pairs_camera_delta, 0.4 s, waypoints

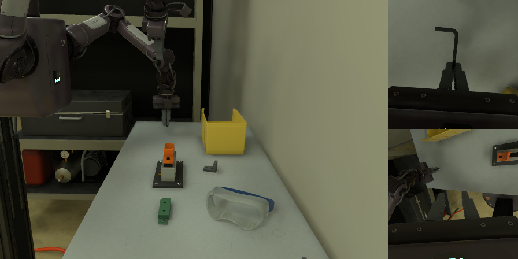R -108 -248 1050, 0 68 73, -6 73 -68, 30. L -126 -29 1461, -3 96 29, 96 -6 28, 4. Base. Camera 460, 2 -95 -30

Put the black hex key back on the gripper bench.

R: position x=+0 y=+0 z=+0 rotation rx=+0.1 ry=+0.0 rz=+0.1 | L: position x=-1 y=+13 z=+7 rotation rx=+0.1 ry=-5.3 rz=-1.6 grip=-4 | base forward=+0 left=+0 turn_left=+0.0
